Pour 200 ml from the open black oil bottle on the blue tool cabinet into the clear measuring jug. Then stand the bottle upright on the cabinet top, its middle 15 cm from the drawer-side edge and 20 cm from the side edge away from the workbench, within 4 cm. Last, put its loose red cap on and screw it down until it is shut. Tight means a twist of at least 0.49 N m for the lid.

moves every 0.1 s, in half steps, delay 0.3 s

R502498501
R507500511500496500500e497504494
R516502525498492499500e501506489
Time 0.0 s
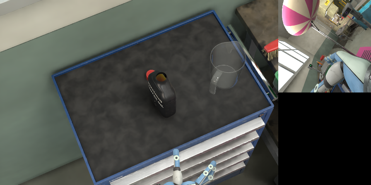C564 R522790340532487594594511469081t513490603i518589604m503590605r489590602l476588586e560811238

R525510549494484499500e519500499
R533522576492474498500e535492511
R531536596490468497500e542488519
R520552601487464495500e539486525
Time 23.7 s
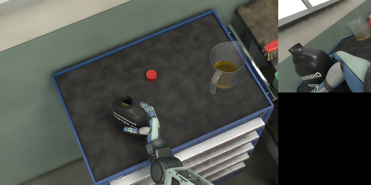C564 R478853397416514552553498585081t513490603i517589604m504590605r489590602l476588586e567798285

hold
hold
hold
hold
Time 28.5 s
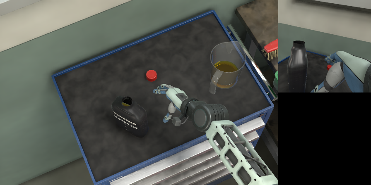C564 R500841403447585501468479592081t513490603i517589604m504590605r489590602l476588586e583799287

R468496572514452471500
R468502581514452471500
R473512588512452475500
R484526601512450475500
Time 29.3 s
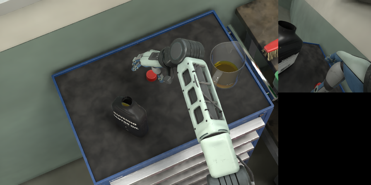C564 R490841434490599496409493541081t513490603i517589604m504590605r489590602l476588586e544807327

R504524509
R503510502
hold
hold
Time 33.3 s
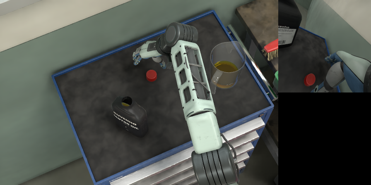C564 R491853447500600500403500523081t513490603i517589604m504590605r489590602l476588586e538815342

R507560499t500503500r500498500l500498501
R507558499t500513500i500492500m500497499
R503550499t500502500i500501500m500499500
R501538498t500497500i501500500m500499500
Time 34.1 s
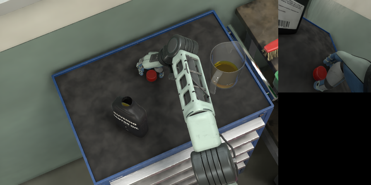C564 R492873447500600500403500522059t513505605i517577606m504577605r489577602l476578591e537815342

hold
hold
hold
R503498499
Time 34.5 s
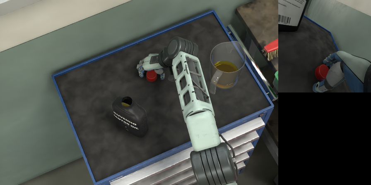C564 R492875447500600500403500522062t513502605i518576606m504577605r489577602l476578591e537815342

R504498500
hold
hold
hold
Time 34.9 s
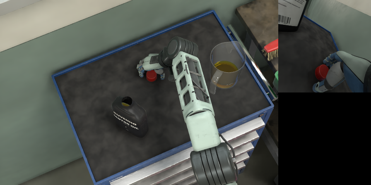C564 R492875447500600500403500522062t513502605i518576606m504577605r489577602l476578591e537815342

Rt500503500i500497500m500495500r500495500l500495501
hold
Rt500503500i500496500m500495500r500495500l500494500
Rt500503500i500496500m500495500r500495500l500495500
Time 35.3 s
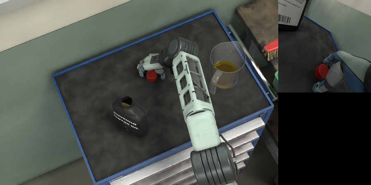C564 R492875448500600500403500522062t513502605i518576606m504577605r489577602l476578591e537815343

Rt500503500i500496500m500495500r500495500l500495500
Rt500503500i500496500m500495500r500495500l500494500
Rt500504500i500496500m500495500r500495500l500495500
Ri500495500m500495500r500495500l500495500
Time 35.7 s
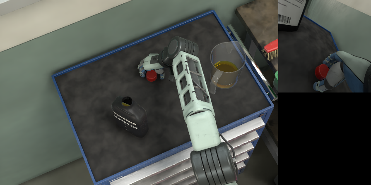C564 R492875448500600500403500522053t513506605i518572606m504571605r489571602l477570592e537815343

Rt500504500i500495500m500495500r500495500l500495500
Rt500504500i500495500m500495500r500495500l500495500
Rt500505500i500494500m500495500r500495500l500495500
Rt500505500i500494500m500495500r500495500l500495500
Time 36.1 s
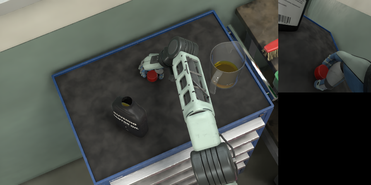C564 R492875448500600500403500522043t513510605i518566606m504564605r489564602l477563592e537815343

Rt500500499m499500500r500495500l500495500
Rt501512498i499494499m500497499r500496500l500499500
Rt502523495i499490497m500495498
Rt502527493i499488496m500493497
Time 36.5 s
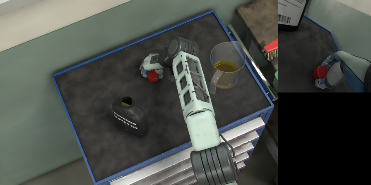C564 R492875448500600500403500522035t513512605i518560606m504559606r489558602l477557592e537815343

Rt501520496i500489497m500494498
R501490498i500488497
R501476498m501493498
R502454497500498500500i499487497
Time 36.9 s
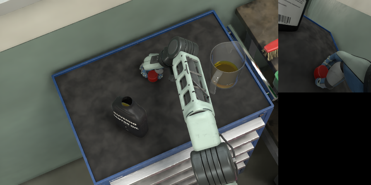C564 R492875448500600500403500522032t513515604i518561606m503560605r489554602l477556592e537815343

R500432491502494501500t501520496
R497410480503484502500t501521495
R490394465506470501500m500492498
R487386454510460503500t502522495i499486497
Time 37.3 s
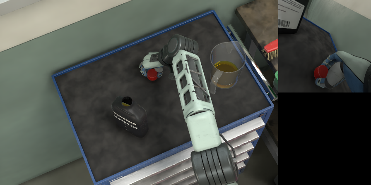C564 R492871447500600500402500522032t513515604i518560606m503560605r489554602l477556592e537815342

R484386447511454504500t502523494i499485496m500492497
R484386443511452504500t502526493i499484496m501491497
R483388442509450505500t502527492i499484495
R482392435505450503500
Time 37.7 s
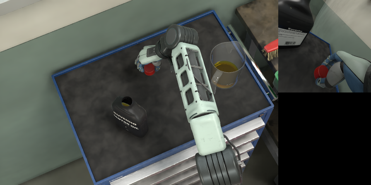C564 R490849441498600505400498502032t513515604i518560606m503560606r489554602l477556592e540813340

R476406424503452499500
R469426409499454495500
R465450400493458492500
R467470405490468490500
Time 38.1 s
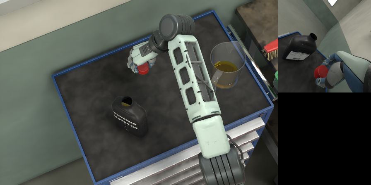C564 R486826428493599510406497466032t513515604i518560605m503559605r489554602l477556592e542813341

R472486420489478491500
R479496440491484492500
R489500464494490494500
R497500482
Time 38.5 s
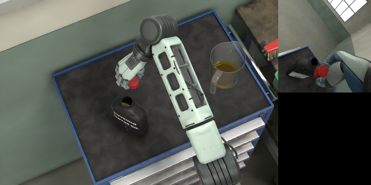C564 R478814408496600506420500440032t513516604i518560605m503560605r489554602l477556592e539813339

hold
hold
hold
R500508500
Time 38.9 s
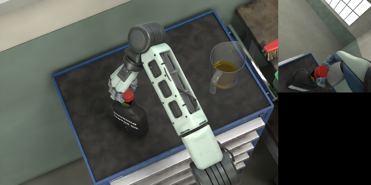C564 R475814399500600501425500433032t513516604i518560605m503560605r489554602l477556592e537812336

R500520500
R500522500
R503516499
R500512500
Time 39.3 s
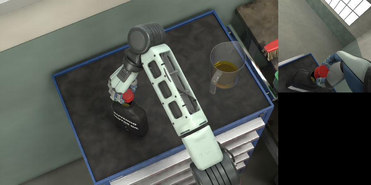C564 R475815399500600501425500434032t513516604i518560605m503560605r489554602l477556592e537812336

R498510499
R498510499
R501508498
R503504499
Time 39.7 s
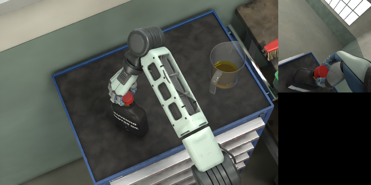C564 R474819399500600501425500434032t513516604i518560605m503560605r489554602l477556592e538811334

hold
hold
R504504498
R504512498
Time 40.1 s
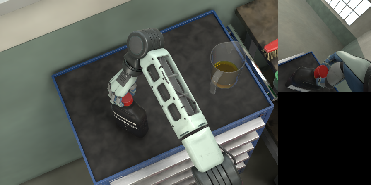C564 R474821400500600501425500434032t513516604i518560605m503560605r489554602l477556592e538811333

R504516498
R504518498500502500500
R503514499500520500500
R502514501500540500500
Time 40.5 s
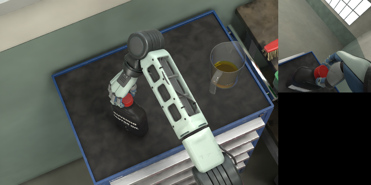C564 R474823399500600501425500434032t513516604i518560605m503560605r489554602l477556592e538810332

R502514501498564499500t505527492
R499514502499584497500
R499514502499594497500t504527492m500491498
R502514501500596500500
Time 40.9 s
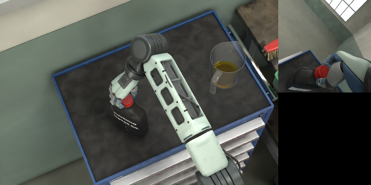C564 R474824399499600501417500445032t511516604i518560605m503560605r489554602l477556592e541808328

R502514501500594500500
R502514501500596500500
R501514503501596498500
R501514503501594498500
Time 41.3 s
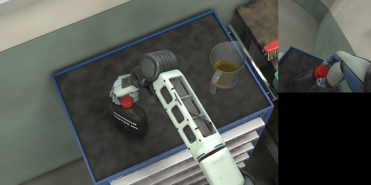C564 R474824399500600500400500507032t511516604i518560605m503560605r489554602l477556592e551802313

R501514503498594499500
R501514503498594499500
R503514502501594498500
R503514502501596498500
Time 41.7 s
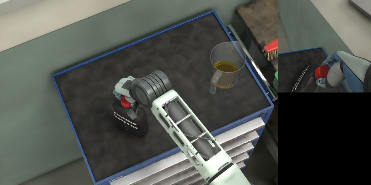C564 R474824400500600501428499570032t511516604i518560605m503560605r489554602l477556592e558799303

R503514502499596497500
R502512501499594497500
R502512501499596497500
R503512502498592499500
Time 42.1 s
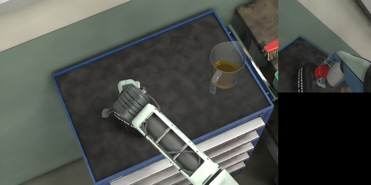C564 R474825400499600501489499599032t512516604i518560605m503560605r489554602l477556592e553800302

R502512501498576499500
R503512499499554497500
R503512499499530497500
R502510501500512500500
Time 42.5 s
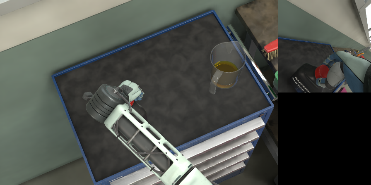C564 R474825400499600501555500583032t512516604i518560605m503560605r489554602l477556592e536804307

hold
hold
R501502498t502521495i499488497m501494498
R501494498t501507499i500496499m500498499
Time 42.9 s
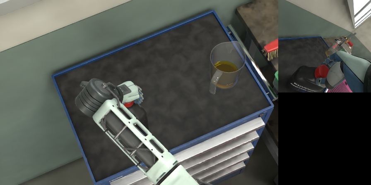C564 R475825400500600501574500567032t511516604i518560605m503560605r489554602l477556592e528807310

R501486498t500499500i500501500m500501500r500501500l500501500
R499478497500498500500t500498500i500502500m500502500r500503500l500503500
R499480497500482500500t500497500i500503500m500503500r500504500l500504500
R502490497500460500500t500496500i500504500m500503500r500505500l500505500
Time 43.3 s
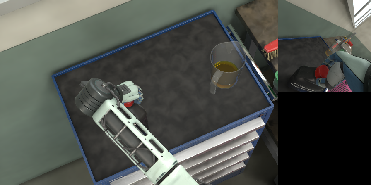C564 R474824400500600501574500567033t511515604i518561605m503560605r489554602l477556592e528808310

R504494498500436500500t501490500i500511500m500512500r500514500l500516500
R504496498500416500500t501490500i499512500m501514500r500518500l500518499
R502496497499406502500m501510500r500515500
R503496495501406503500m501503500
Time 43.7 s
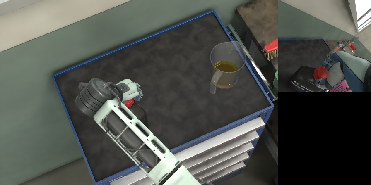C564 R474822400500600501564500577040t511512604i518564605m502564605r489558602l477560592e531806309

R504496498501408503500
R504498498501408503500
R504498498501406503500
R505496499502406501500
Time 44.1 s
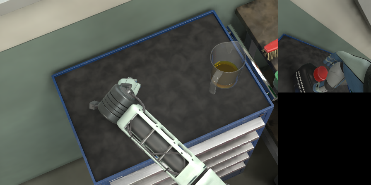C564 R474822400500600500504500600062t512502604i518576605m503577605r489576603l477578591e549801304

R504496500500408500500
R504496500499406502500
R504496500499406502500
R503498502499410502500
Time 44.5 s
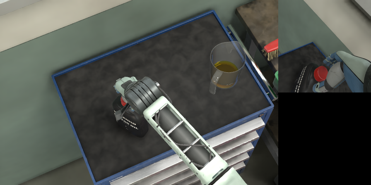C564 R474822399501600501439500579062t512502604i518576605m504577606r489577602l477578591e558799303

R502496501499426502500
R503496499499446502500
R504498498499470502500
hold
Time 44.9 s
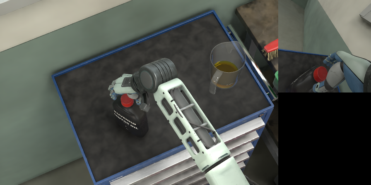C564 R474822399501600501403501523062t512502604i518576605m504577606r489577602l477578591e552801310

hold
hold
Rt500507500i500494500m500495499r500496500l500495501
R503496499
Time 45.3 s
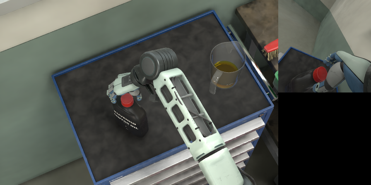C564 R474822400500600501400500497062t512502604i518576605m504577606r489577602l477578591e549802315

R503496499500498500500t500506500i500494500m500495500r500496500l500494501
Rt500505500i500495500m500495500r500496500l500495500
Rt500505500i500495500m500495500r500495500l500495500
Rt500505500i500495500m500495500r500495500l500496500
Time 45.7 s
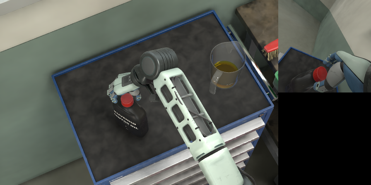C564 R474822400500600501400500498053t512506604i517572605m504573605r489574602l477574592e549802315

Rt500504500i500495500m500495500r500495500l500496500
Rt500504500i500495500m500496500r500495500l500496500
Rt500504500i500495500m500496500r500495500l500496500
Rt500499500i500498500m500496500r500494500l500496500
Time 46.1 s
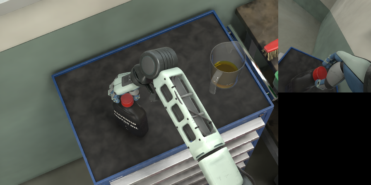C564 R474822400500600501400500497041t512512604i517566605m504567605r489569602l477567592e548803315

R503500499i500501500m500496500r500494500l500496500
R504504498t501507499i500496499m500499500r500495500l500496500
R504508498500510500500t502522496i500489498m500497499
R503508499500526500500t503532490i500484496m500493498
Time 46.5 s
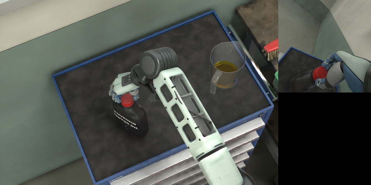C564 R474822400500600501400500497036t512513604i517562605m504562605r490562603l477562592e548803315

R501510498500548500500t504534488i499482495m500491497
R500512500500568500500
R502514501500580500500t504533488i499480494m500489497r500498500l500499500
R499514502498586499500
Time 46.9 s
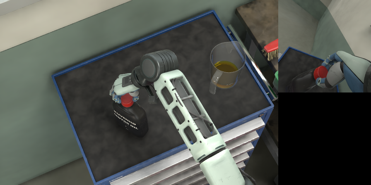C564 R474823400500600501400500505032t512517604i518561605m504562605r490557603l477559592e550802313

R499512502499576497500
R501512503501560498500
R501512503501538498500
R501512503500518500500
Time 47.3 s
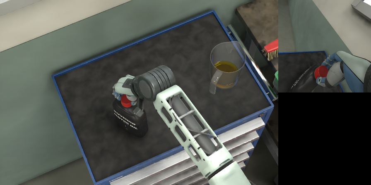C564 R474823400499600500418499557031t512518604i518561605m503562604r490556603l477558592e557800304

hold
hold
R502516501499514497500
R501522503499530497500
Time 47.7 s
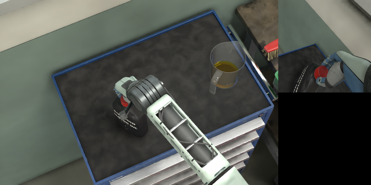C564 R474823400499600501438499579031t512517604i519561605m503562604r490555602l477558592e558799302

R501528503498548499500
R502536504498562499500
R502538504499568497500
R502538504499570497500
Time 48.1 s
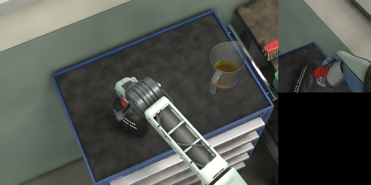C564 R474823400499600501447499585031t512517604i519561605m503562604r490555602l477558592e557799302

R502534504497570498500
R502530504497566498500
R501526503498556496500t507533488i497482495m501489498r500497499
R502526501499540497500
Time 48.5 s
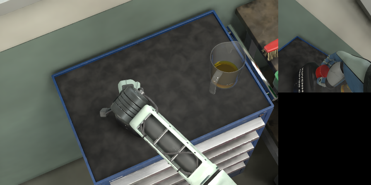C564 R474825401499600502492498600031t510518604i520560605m503563604r490555602l477558592e552800302

R500524500498524499500
hold
Rr501494498
R501524498
